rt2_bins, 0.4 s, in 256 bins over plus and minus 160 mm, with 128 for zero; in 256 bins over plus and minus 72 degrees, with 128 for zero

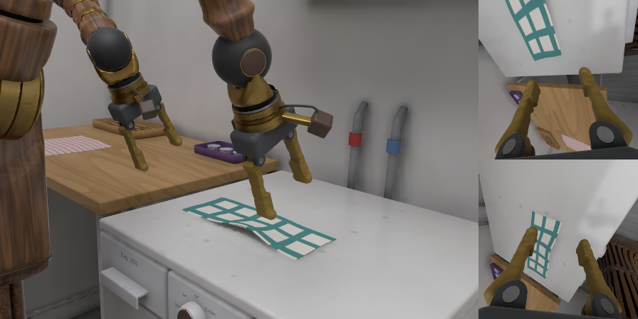R 382 -373 129, 44 -1 -90, -90 2 -44, 70. L 387 -59 130, 44 -2 -90, -90 3 -44, 70. Camera -115 -767 332, 69 68 -24, 70 -71 3

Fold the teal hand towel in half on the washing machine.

0 128 127 130 128 129 128 76 128 128 130 128 128 128 75
